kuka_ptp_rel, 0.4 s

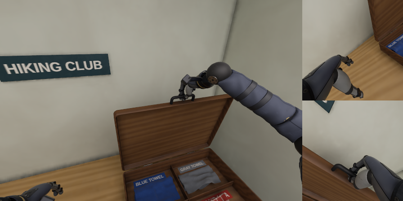R joints 89 65 -60 102 63 -73 36, 616 -348 594, 32 0 -95, 95 -1 32, 0, tips 16 39 123, 24 49 125, 8 48 122, -10 43 56, -22 42 51. L joints 55 67 -67 132 43 -70 64, 461 225 323, -1 -5 -100, -100 8 0, 90, tips 15 6 124, 24 -99 125, 6 -99 125, -10 -40 66, -21 -39 60. Torso joints 892. Base. Head -18 25. Camera 141 -29 836, 86 -28 -42, -31 -95 0

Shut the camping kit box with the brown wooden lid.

R: PTP_REL {A1 -0.68, A2 8.68, A3 -0.23, A4 11.46, A5 2.02, A6 1.34, A7 4.80}
L: PTP_REL {A1 -0.09, A2 0.07, A3 -0.03, A4 0.05, A5 -0.11, A6 0.09, A7 0.05}
L: GRIP(89.9)
